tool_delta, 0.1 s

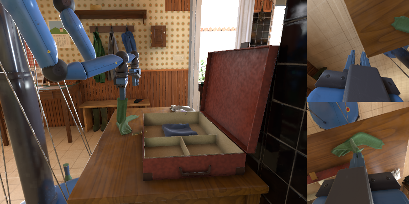R -183 209 959, -8 98 18, 1 -18 98, 3. L -148 191 1358, -1 100 0, -50 0 -87, 20. Base. Camera 388, -1 24 97, 100 2 0

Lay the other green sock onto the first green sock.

R500500500500500500502 L500500520 B500500500
